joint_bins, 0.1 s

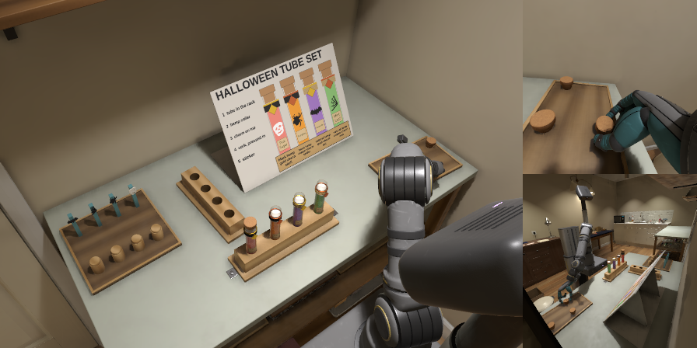R joints 22 31 -30 106 -56 20 139, 355 -442 30, 41 -28 -87, -57 -82 0, 20, tips 13 16 104, 13 61 105, 6 36 62. Torso joints 503. Base. Camera -71 432 960, 55 -39 -74, -58 -82 0

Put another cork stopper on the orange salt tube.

128 128 128 128 128 128 128 47 128 129 128 128 127 128 128 128 128 128 128 128 128
